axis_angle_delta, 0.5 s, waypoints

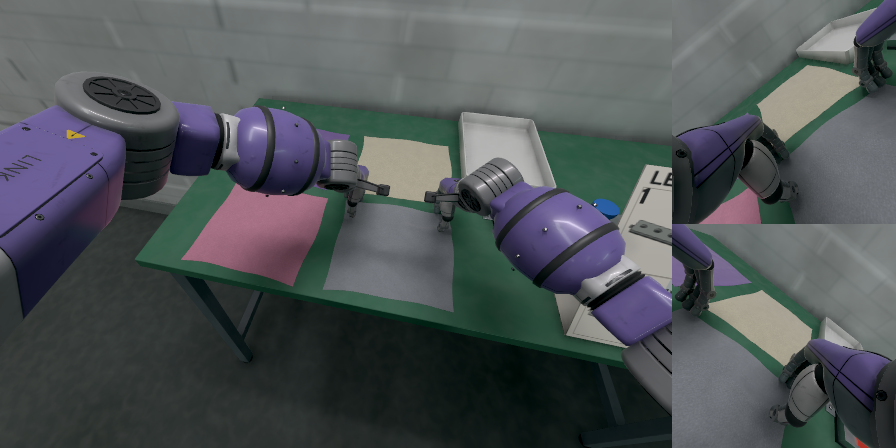R 626 -120 28, 1 0 -100, 100 7 1, 34, tips 15 22 124, 21 71 125, 4 71 126, -12 72 122. L 626 74 29, 1 0 -100, -100 7 -1, 35, tips 15 -22 124, 21 -72 125, 4 -71 125, -13 -72 122. Base. Head 12 50. Camera 139 16 540, 63 13 -77, 21 -98 0

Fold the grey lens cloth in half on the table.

right position: -0.1 0.1 -1.1; rotation: -0.22 -0.96 -0.16 0.4; gripper: 3.4; thumb: 0.0 0.0 0.0; index: 0.1 0.0 0.1; middle: 0.0 0.0 0.0; ring: 0.0 0.0 0.0
left position: 0.0 0.0 -1.3; rotation: -0.02 -1.00 0.03 0.5; gripper: 3.4; thumb: 0.0 -0.1 0.0; index: 0.0 0.0 0.0; middle: 0.0 0.0 0.0; ring: 0.0 0.0 0.0
base: 0.0 0.0 0.0
